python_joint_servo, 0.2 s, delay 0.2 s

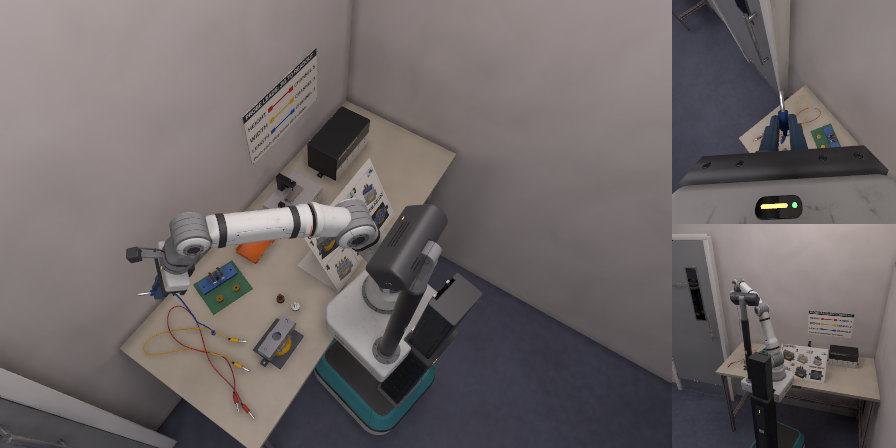R joints -64 18 56 0 74 -3, 329 561 620, 22 48 -85, 92 -39 2, 13. Torso joints 614. Base. Camera -223 582 1592, 35 -38 -85, -70 -71 3
arm.servo_j([-1.122, 0.314, 0.981, 0.006, 1.292, -0.055])
arm.gripper.move(0.013)
torso.move(0.614)
base.move(0.000, 0.000, 0.000)

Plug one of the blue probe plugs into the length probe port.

arm.servo_j([-1.122, 0.328, 0.935, 0.004, 1.312, -0.007])
arm.gripper.move(0.000)
